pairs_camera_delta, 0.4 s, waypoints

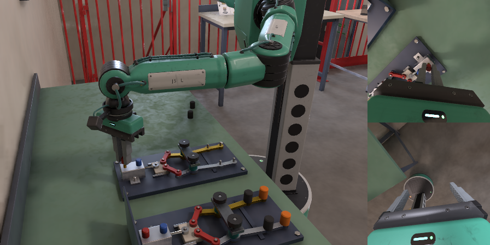R -86 -576 1632, 1 88 47, 3 -47 88, 110. L -151 88 828, 1 88 47, -84 -25 48, 14. Base. Camera 1397, 0 -88 -47

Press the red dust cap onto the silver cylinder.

R: position x=+0 y=+0 z=+0 rotation rx=-0.1 ry=+0.0 rz=+0.0 | L: position x=+0 y=+5 z=+3 grip=-14
